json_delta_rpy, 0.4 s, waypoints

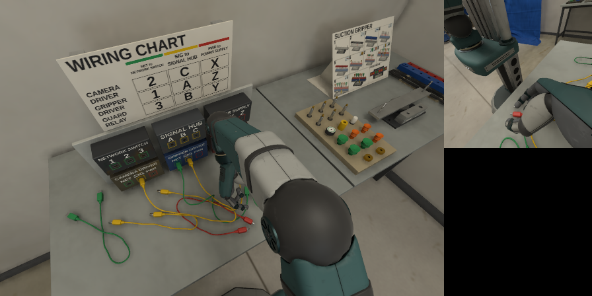R 158 424 113, 52 -51 -68, -85 -38 -37, 15, tips 15 26 124, 15 69 125, 6 43 74. Base. Head 63 53. Camera -26 240 692, 28 54 -80, 89 -45 0

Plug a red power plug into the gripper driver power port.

{"arm": {"position": {"x": -14.1, "y": -9.2, "z": -45.1}, "rotation": {"roll": -10.3, "pitch": 15.7, "yaw": 12.5}, "grip": 0.15, "thumb": {"thumb_x": -0.1, "thumb_y": 0.1, "thumb_z": 0.0}, "index": {"index_x": -0.2, "index_y": -0.4, "index_z": 0.0}, "middle": {"middle_x": -0.2, "middle_y": -0.4, "middle_z": -0.3}}}
